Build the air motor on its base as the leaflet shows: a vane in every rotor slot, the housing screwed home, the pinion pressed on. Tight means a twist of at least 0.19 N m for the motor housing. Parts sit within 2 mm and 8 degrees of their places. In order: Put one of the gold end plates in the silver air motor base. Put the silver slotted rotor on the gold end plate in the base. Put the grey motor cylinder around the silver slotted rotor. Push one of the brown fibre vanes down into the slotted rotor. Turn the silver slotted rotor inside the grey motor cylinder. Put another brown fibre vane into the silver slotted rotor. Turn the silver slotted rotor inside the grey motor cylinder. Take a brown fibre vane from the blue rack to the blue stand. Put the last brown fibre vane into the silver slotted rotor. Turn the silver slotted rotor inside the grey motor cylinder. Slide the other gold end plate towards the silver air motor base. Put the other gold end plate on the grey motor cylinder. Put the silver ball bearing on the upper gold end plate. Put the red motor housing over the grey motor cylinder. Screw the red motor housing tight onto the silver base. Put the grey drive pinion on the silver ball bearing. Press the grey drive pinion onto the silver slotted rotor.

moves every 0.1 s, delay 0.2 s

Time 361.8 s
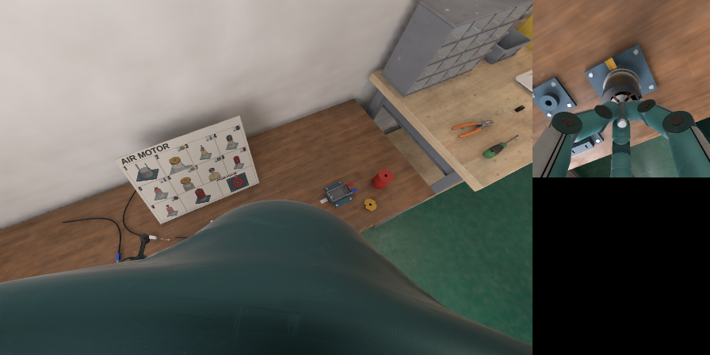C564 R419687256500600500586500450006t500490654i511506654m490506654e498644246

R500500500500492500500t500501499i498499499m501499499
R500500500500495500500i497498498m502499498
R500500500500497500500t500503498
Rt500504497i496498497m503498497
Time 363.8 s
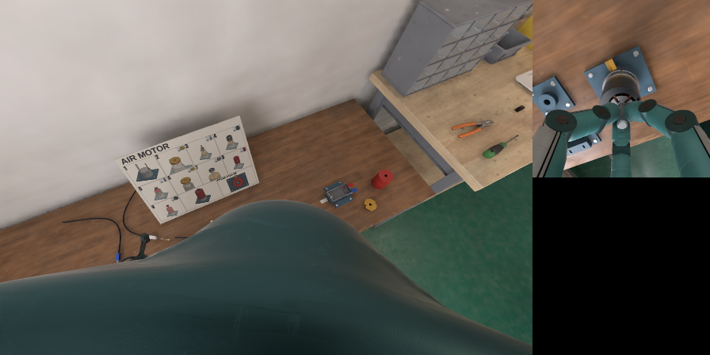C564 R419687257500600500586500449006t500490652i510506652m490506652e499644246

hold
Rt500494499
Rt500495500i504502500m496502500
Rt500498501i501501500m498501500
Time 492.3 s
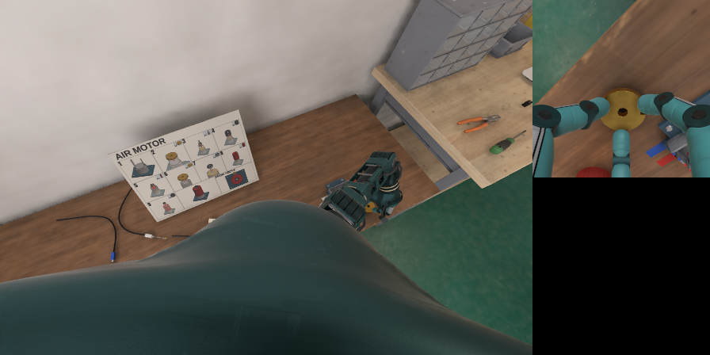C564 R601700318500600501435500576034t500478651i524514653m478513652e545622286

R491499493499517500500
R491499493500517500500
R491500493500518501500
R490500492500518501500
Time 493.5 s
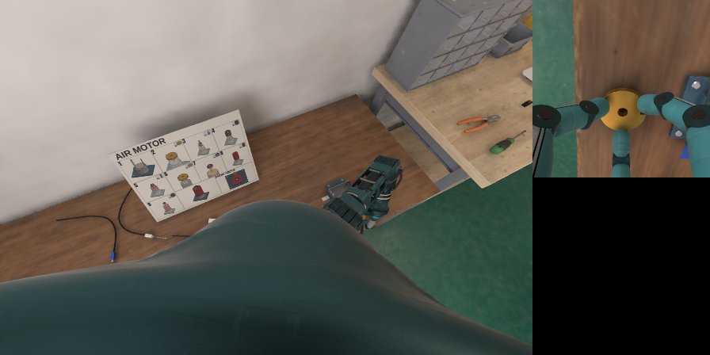C564 R590700309500600501500499600034t500478651i524514653m478513652e544625283

R500503501500501500500
R500501500
hold
hold
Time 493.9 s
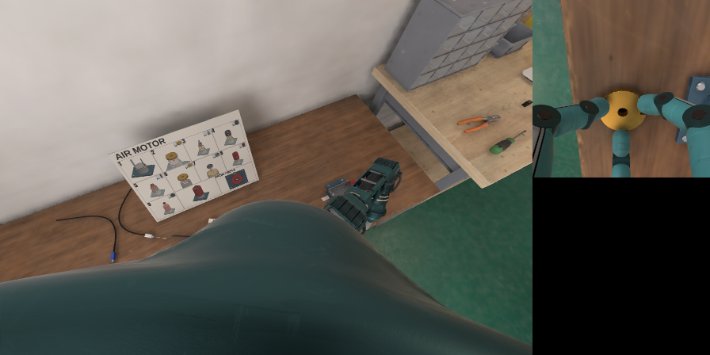C564 R590703309500600500506500600034t500478651i524514653m478513652e545624283

R500500500t500507496i485491493m514492493
Rt500498499i495497497m504498497
Rt500487501i506504500m493504500
Rt500483502i510506500m488507501
Ri512507501
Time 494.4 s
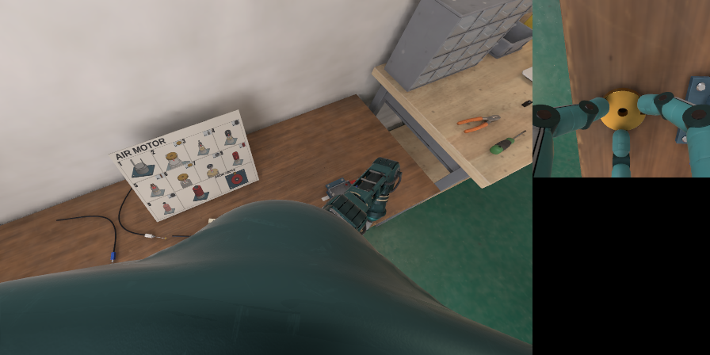C564 R590703309500600500506500600034t500477651i524514652m477513652e545624284

Ri507504500
hold
hold
hold
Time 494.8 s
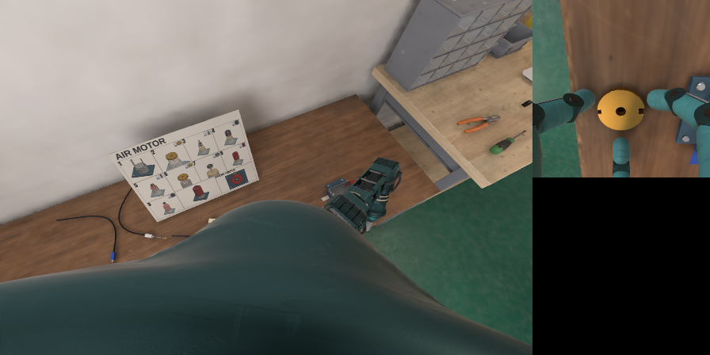C564 R590703309500600500506500600061t500461653i534519652m467519653e545624284

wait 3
R500500500500496500500
R500500500500490500500
R499500500500479500500
R499500500500466500500
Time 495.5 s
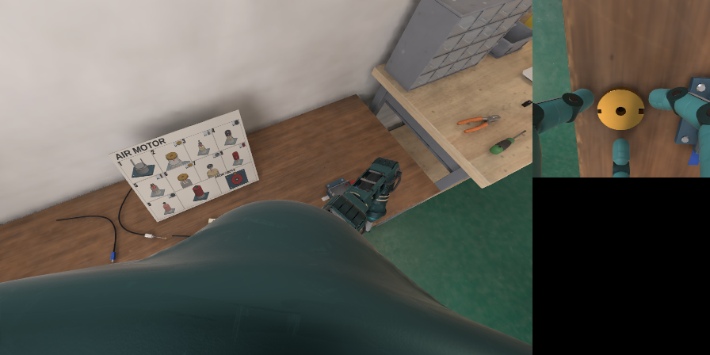C564 R590703309500600500502500600063t500461653i534520652m466520653e545624284

R499501500500455500500
R500501500500448499500
R500500500501444499500
R500500500500443500500
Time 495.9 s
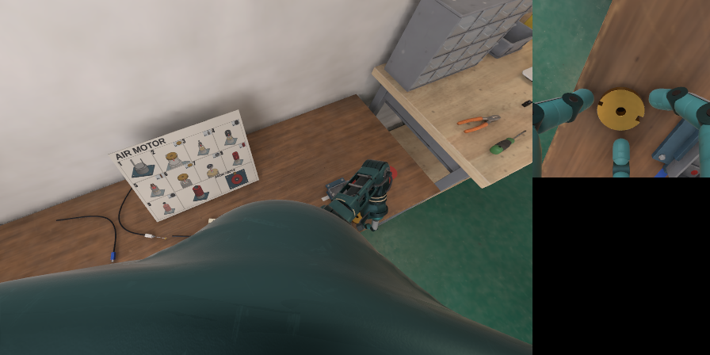C564 R590703309499600500453499588063t500461653i534520652m466520653e538630279

R499500499500444500500
R499500499500445500500
R499500499501449499500
R500500499501455499500
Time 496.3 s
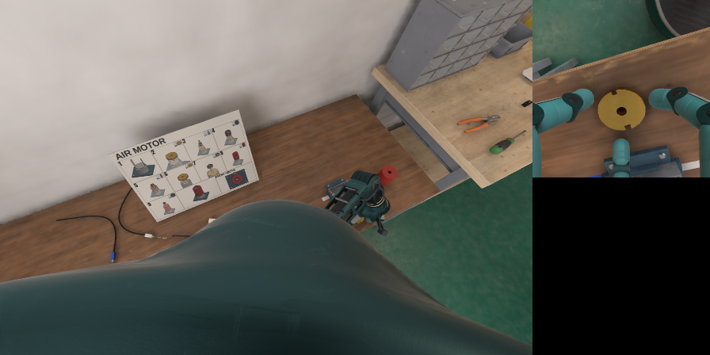C564 R590703309499600500404499528063t500461653i534520652m466520653e528638269

R500501500501464499500
R501502500500473500500
R500503500500482500500
R499503500500489500500
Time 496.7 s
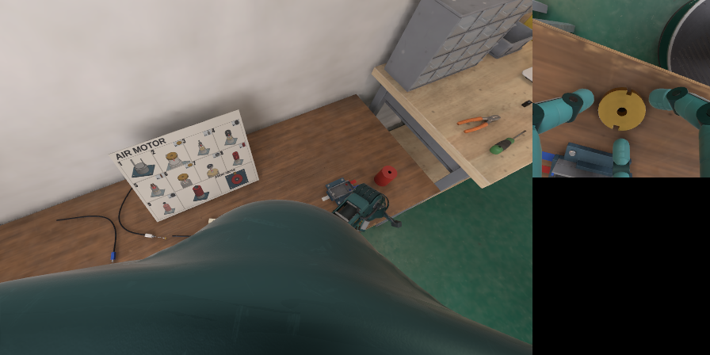C564 R589703310500600500405500469063t500461653i534520652m466520653e523641261

R499502500500494500500
hold
hold
Rt500504500i498499501m503498500
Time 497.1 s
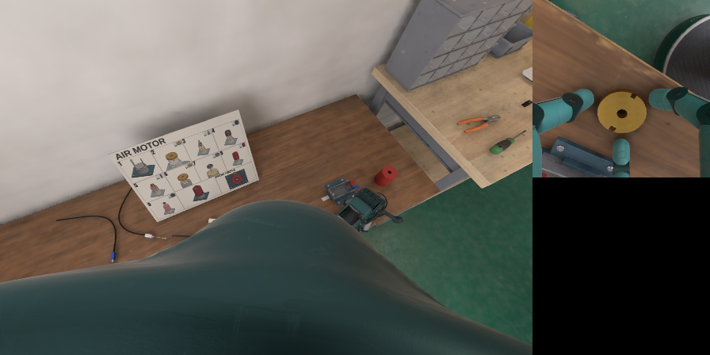C564 R589704309500600499411500455063t500461653i534520652m466520653e523641260

Rt500509500i493496501m508495500
Rt500513500i490494500m511494500
Rt500513500i489494500m511494500
Rt500503499i491495499
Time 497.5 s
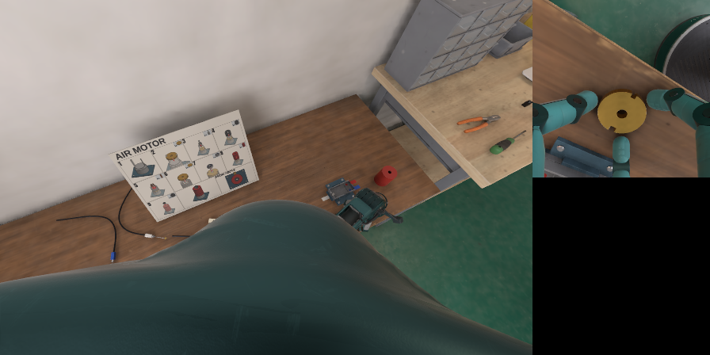C564 R589704309500600500411500455052t500467653i531518653m470517653e523641260

Rt500505497i492496497m507496497
R499501500t500510495i486492493m513493493
Rt500514494i482490491m517490491
Rt500509497i488493495m511494495
Ri492495497
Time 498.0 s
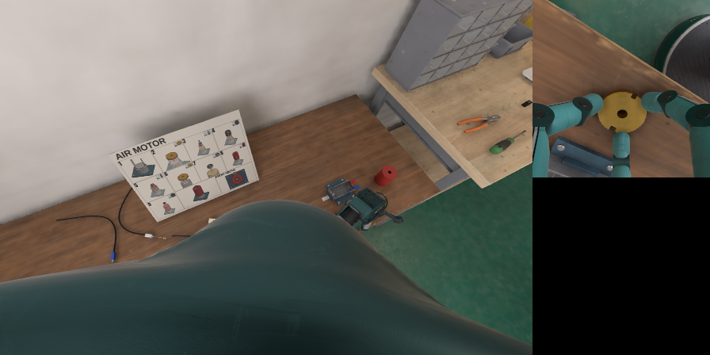C564 R589704309500600500411500455043t500471652i527515653m475515653e523641260

Rt500505499i491495497m508495497
Rt500506498i489494496m510494496
Rt500507498i488493496m511494496
Ri487493495m512493495
Rt500508497i486492494m513493494
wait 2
R500502500
hold
R500501500
R500499500
R499498500
R499497501
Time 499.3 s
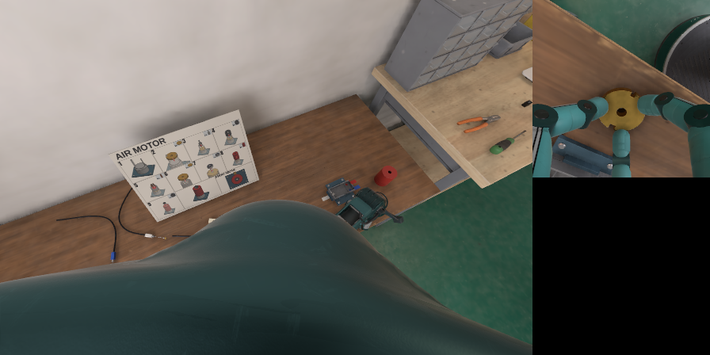C564 R589703309500600500411500455034t500476651i523514651m478513651e523641260

R500496501
R501494500
R501493500
R500494500
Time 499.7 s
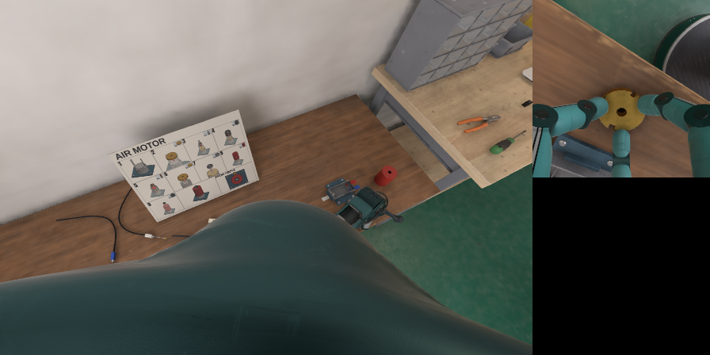C564 R589702310500600499411500455034t500476651i523514651m478513651e522641260

R500495500
hold
R500498500
hold
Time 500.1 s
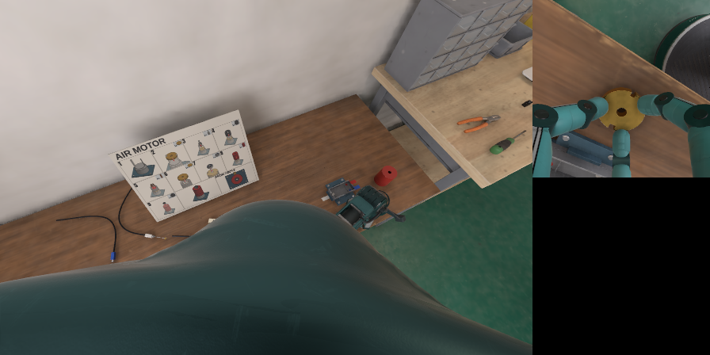C564 R589700310500600500411500455034t500476651i523514651m478513651e522641260

hold
R500497500
R499493499
R499488499
R497484499500501500500
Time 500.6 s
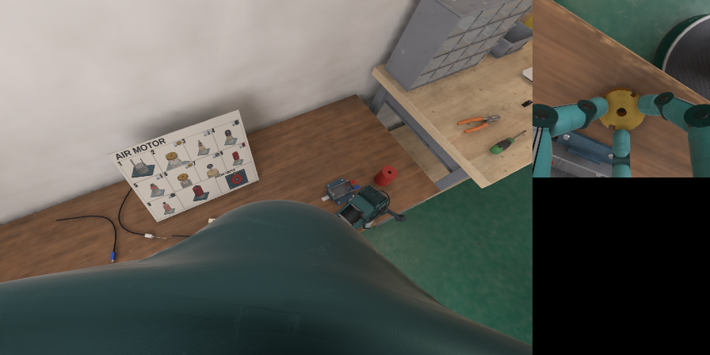C564 R589699310500600500410500455034t500476651i523514651m478513651e522641260

R496479500500502500500
R493475501
R487472507
R480472514500499501500
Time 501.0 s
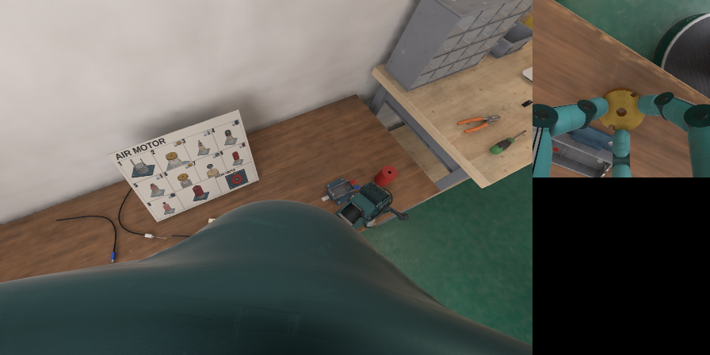C564 R588693309500600500410500457034t500476651i523514651m478513651e522641260

R474473520500498501500
R469475522500497500500
R466478522500496500500
R465480520500496501500
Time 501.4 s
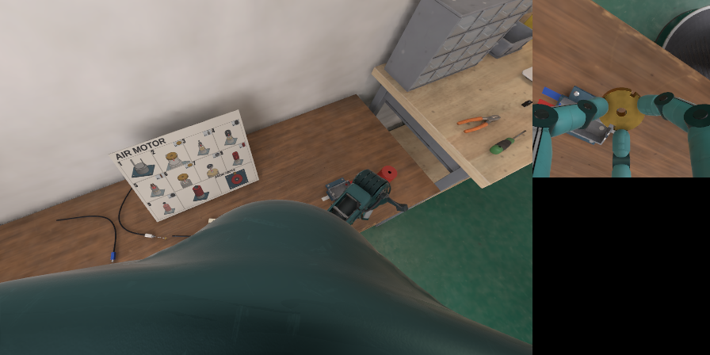C564 R581682314500600500410500456034t500476651i523514651m478513651e520641261

R462483519500495501500
R458487517500494500500
R456492514500494500500
R456493513500493501500
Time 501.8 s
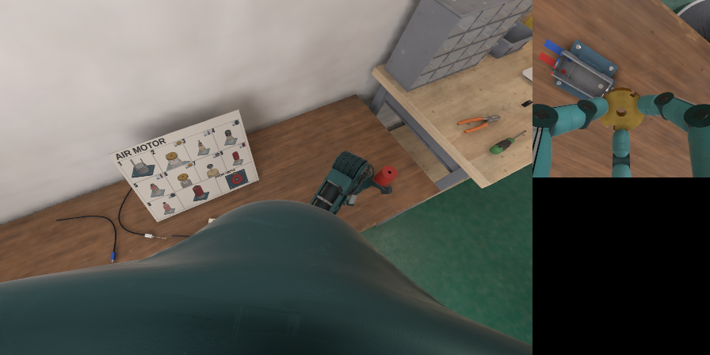C564 R566673323500600500413500451034t500476651i523514651m478513651e517641263

R455494513500493501500
R454494514500493501500
R454494514500493501500
R454494513500493501500
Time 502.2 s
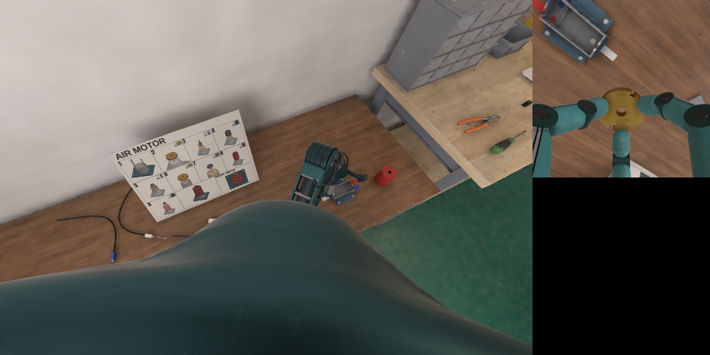C564 R548670328500600500418500443034t500476651i523514651m478513651e512642263

R454496509500492500500
R454497505500491500500
R454498501500490501500
R454498499500490501500
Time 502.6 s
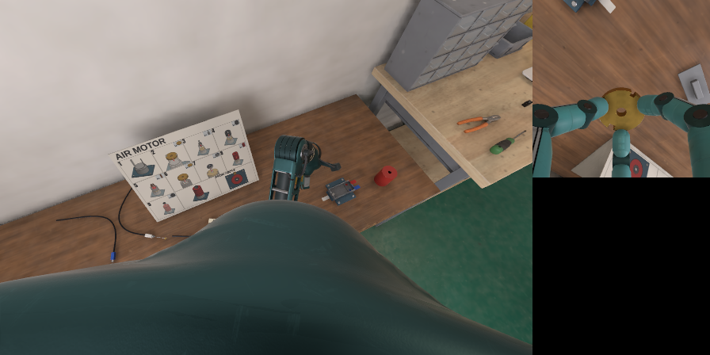C564 R529668333500600500425500434034t500476651i523514651m478513651e508642264

R454498497500490501500
R453498497500489501500
R453498497500489501500
R453499496499490500500
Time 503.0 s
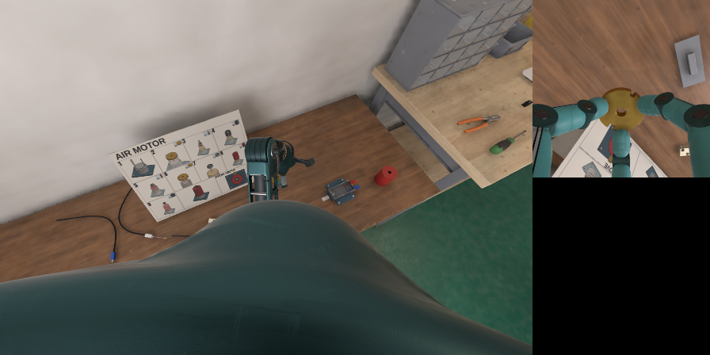C564 R510668333500600500435500424034t500476651i523514651m478513651e503642263

R454499493499490500500
R455499489500489501500
R457499485500488501500
R458500482500489501500
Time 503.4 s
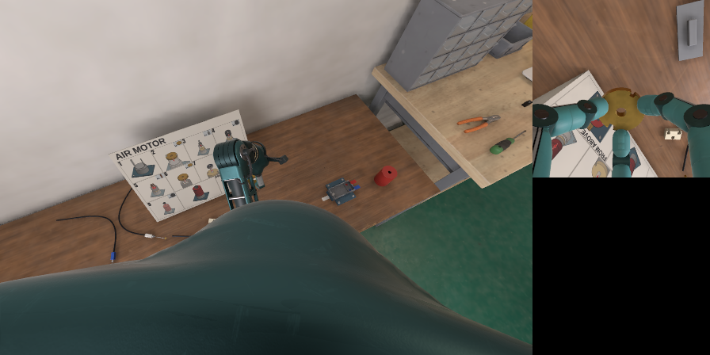C564 R491667331501600499447500415034t500476651i523513651m478513651e499642262

R458500480500489501500
R458500480500489501500
R457500481499488501500
R457500481499488500500
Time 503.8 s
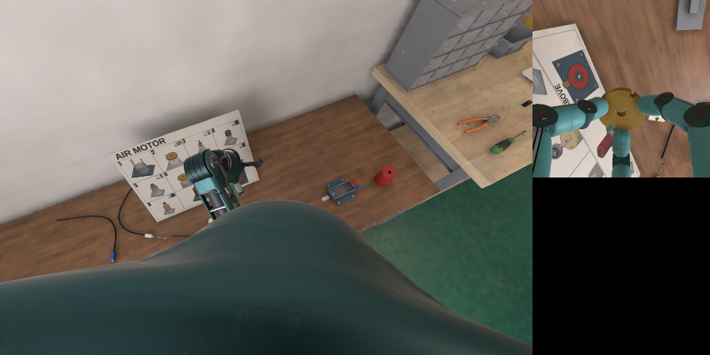C564 R473667324500600500461500408034t500476651i523513651m478513651e496642260

R459500477500488500500
R462499474500488501500
R465499469500488501500
R468498466500488501500
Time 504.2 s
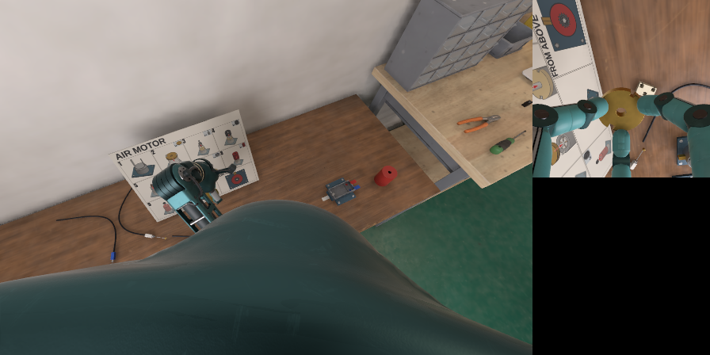C564 R456667316501600500477500403034t500476651i523513651m478513651e492642258

R470499464499487500500
R470499465499487500500
R470500464499487501500
R471500463499487501500
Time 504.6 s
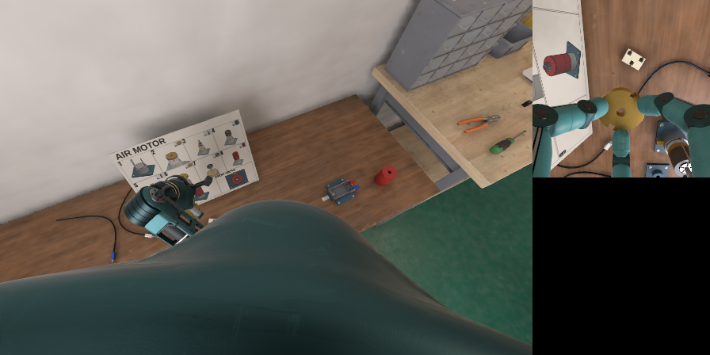C564 R442667302501600500495500400034t500476651i523513651m478513651e490642255

R474500461499487500500
R477499459500488500500
R481500457500488501500
R484500456499488501500
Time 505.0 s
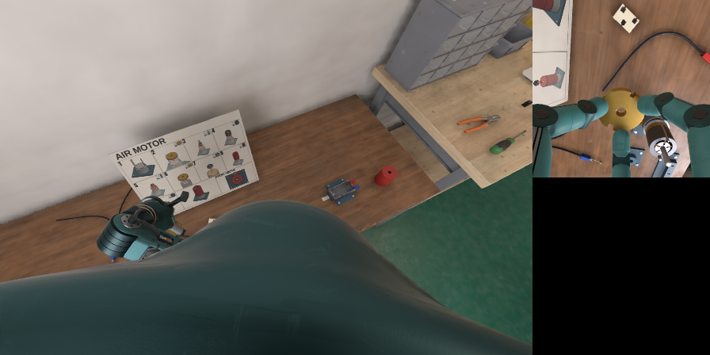C564 R430667287500600500513500401034t500476651i523513651m478513651e487642252

R486500459499489500500
R487500464499491500500
R489501469499492500500
R492502474499493500500
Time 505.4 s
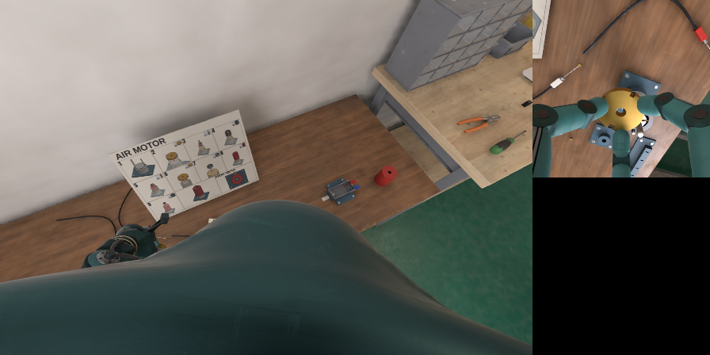C564 R423667270500600500529500404034t500476651i523513651m478513651e485642247

R495505481500494500500
R497507486500496501500
R498507491
R499505495499498500500
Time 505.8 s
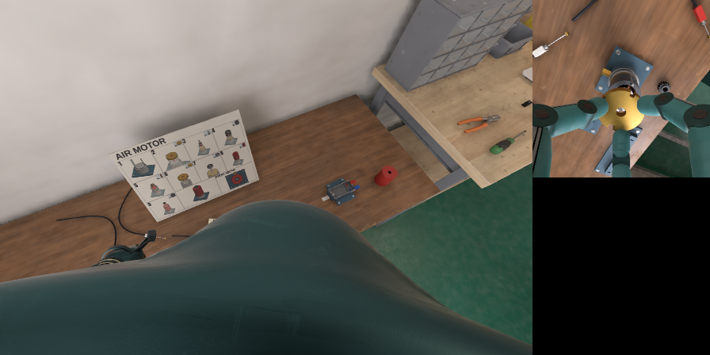C564 R419668259501600500539500408034t500476651i523513651m478513651e484642245

hold
R500501500
hold
hold
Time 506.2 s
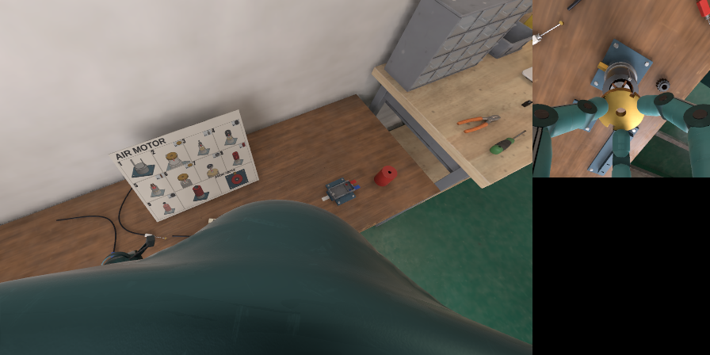C564 R419671256500600499542499409034t500476651i523513651m478513651e485642244

R500500500
R500502500
R500503501
R501503501
R500502500
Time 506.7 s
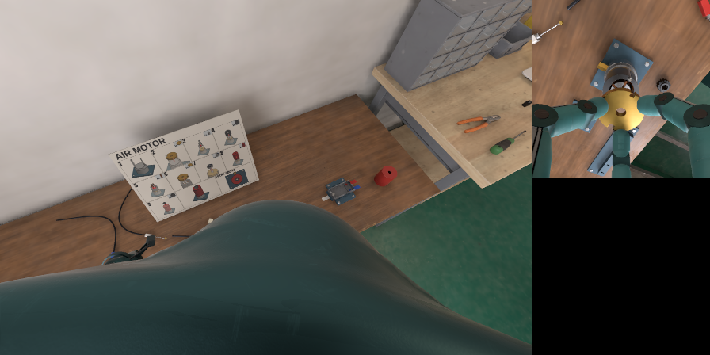C564 R419671256500600499542499409034t500476651i523513651m478513651e485642244

R500502500
hold
hold
hold
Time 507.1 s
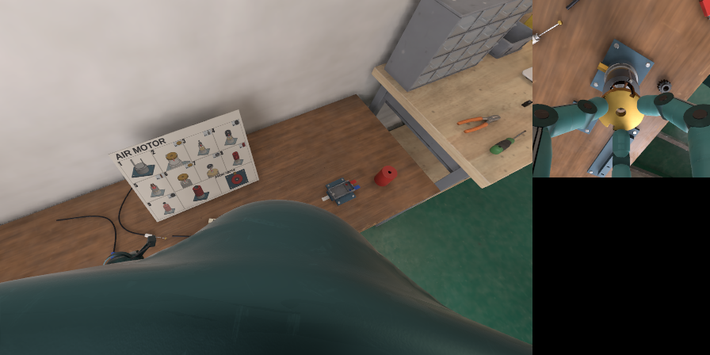C564 R418673256500600499542499409034t500476651i523513651m478513651e486642244

R501501500
R501502500
R501502500
R500502500
R500502500
R500502500
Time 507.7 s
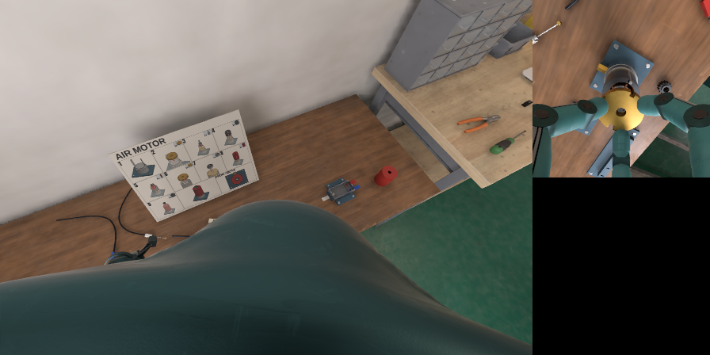C564 R419673256500600499542499409034t500476651i523513651m478513651e486642244

R500502500
hold
hold
R500500500
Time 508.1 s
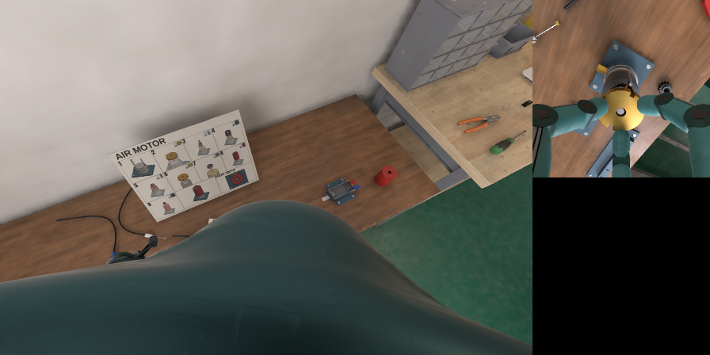C564 R419674256500600499542499409034t500476651i523513651m478513651e487642244

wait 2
R500501500
R500503501
R500505500
R500505500
R500504500
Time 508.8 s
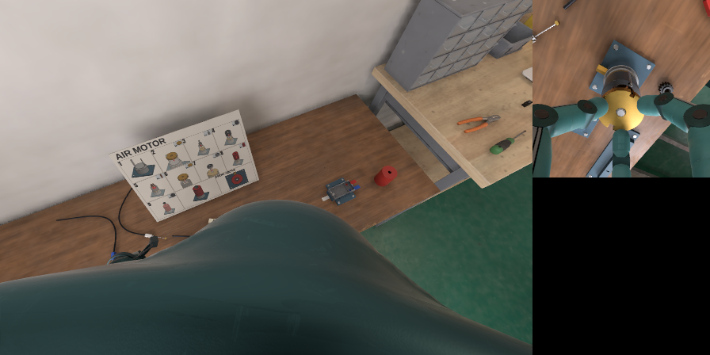C564 R419675256500600499542499409034t500476651i523513651m478513651e487642244

R500504500
R500504500
R500504500
R500504500
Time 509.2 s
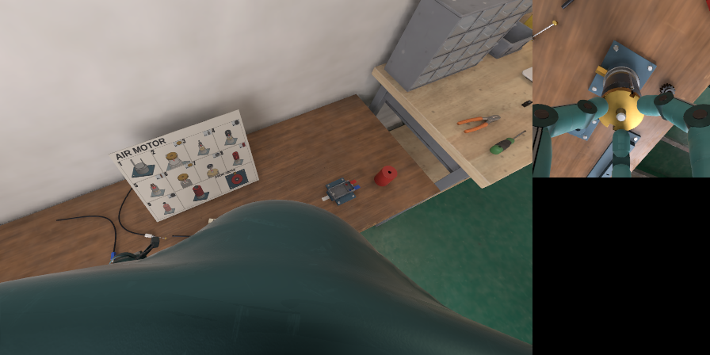C564 R419677256500600499542499409034t500476651i523513651m478513651e488642244

R500504500
hold
hold
hold
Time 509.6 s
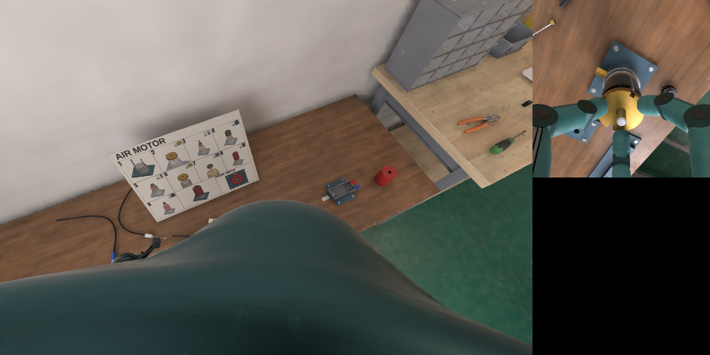C564 R418679256500600499542499409034t500476651i523513651m478513651e488642244

R501500500
hold
hold
R500500500500499500500
R501501500
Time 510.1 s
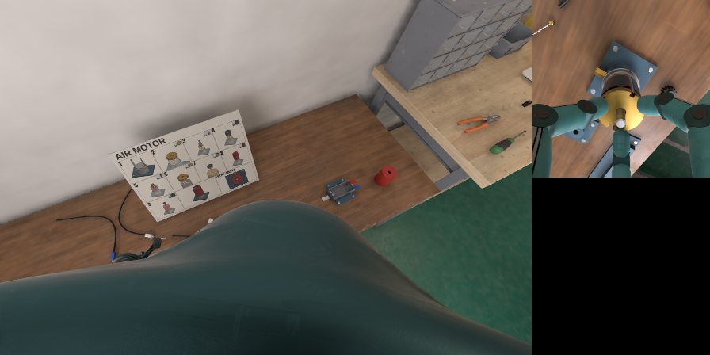C564 R419679256500600499542499409034t500476651i523513651m478513651e489643244

R501502501
R500503501
hold
R500502500
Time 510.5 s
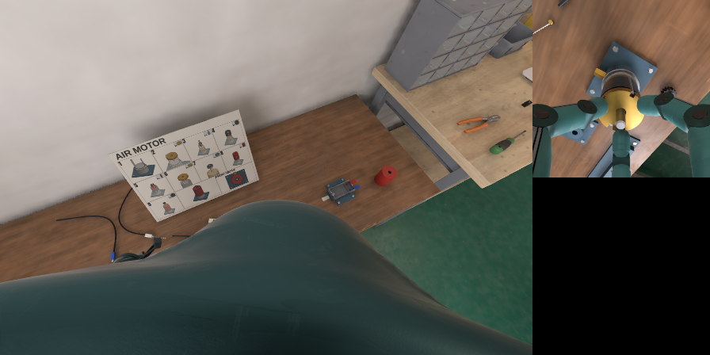C564 R419680256500600499543499409034t500476651i523513651m478513651e489643245

R500502500
hold
R500501500
hold
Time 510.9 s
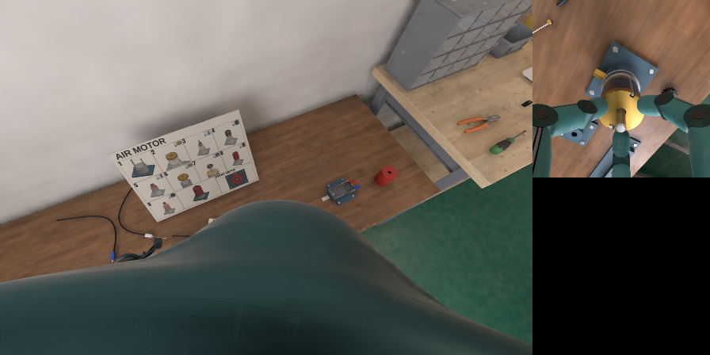C564 R419681256500600499542499409034t500476651i523513651m478513651e489643245

hold
R500501500500500500500t500507497i488493495m511493495
Rt500500499i496497498m503498498
Rt500492501i504502500m494503500
Rt500489502i507504501m491505501
Rt500488502i509505501m490506502
Rt500491501i505503501m495503501
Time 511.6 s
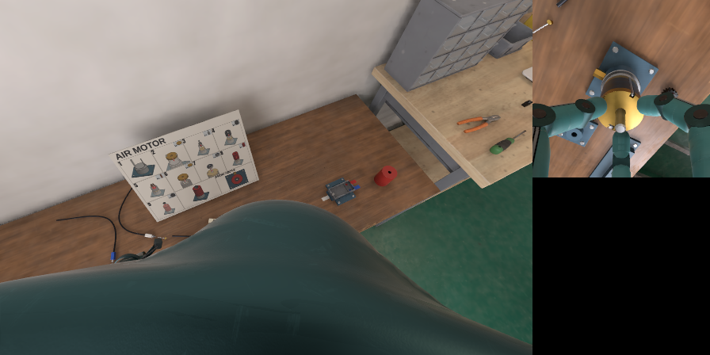C564 R419681256500600500542500409038t500474651i524514651m476514651e489643245

Rt500498500
hold
hold
Rt500501500
hold
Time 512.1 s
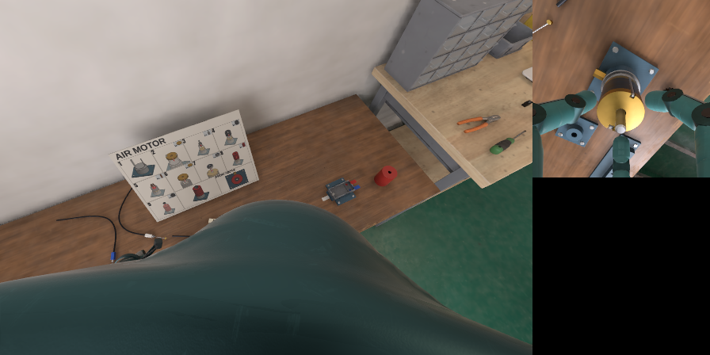C564 R419681256500600499542499409055t500464652i531518652m470518652e489643245

hold
R500499500
R500497500
R500492500
R500487500
R500484500
R500485500
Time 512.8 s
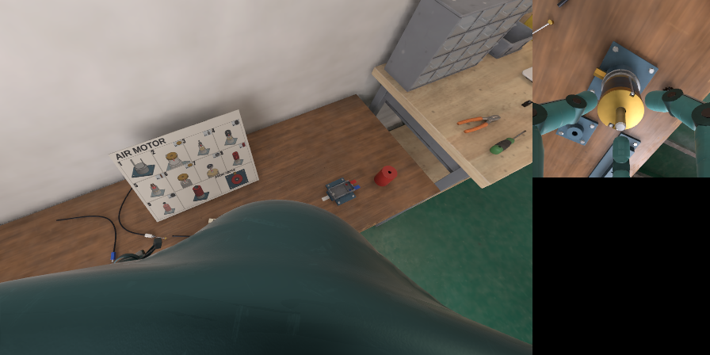C564 R419680256500600499542499409054t500465652i531518652m470518652e489643245

R500488500
R500491500
R500495500
hold
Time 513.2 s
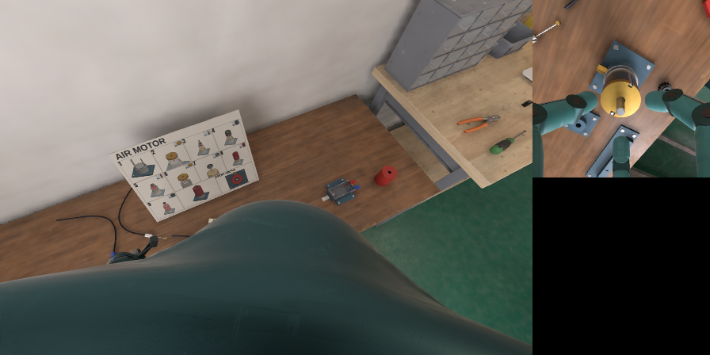C564 R419674256500600499542499409054t500465652i531518652m470518652e487642244

hold
R505499502500501500500t500502500i498499500m502499500
R511499504500502500500t500505500i496498500m504498500
R519498507500503500500i496498500
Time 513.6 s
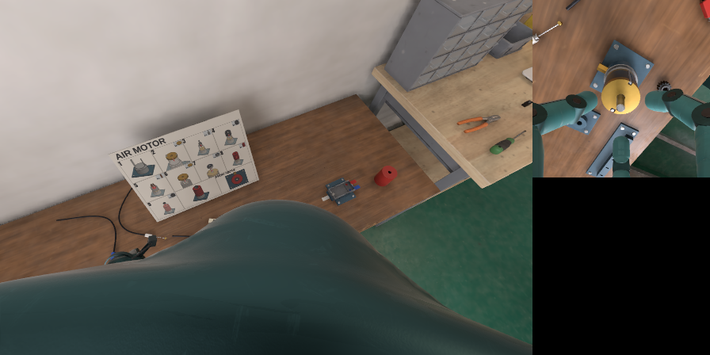C564 R419673256500600499542499409054t500465652i531518652m470518652e486642244

R525499509500504500500t500504500i496498500m504498500
R534501513500508500500t500503499i495497499m504498499
R541505515500512500500t500501500i499499500m501499500
R545508517500515500500t500503499i496498499m504498499
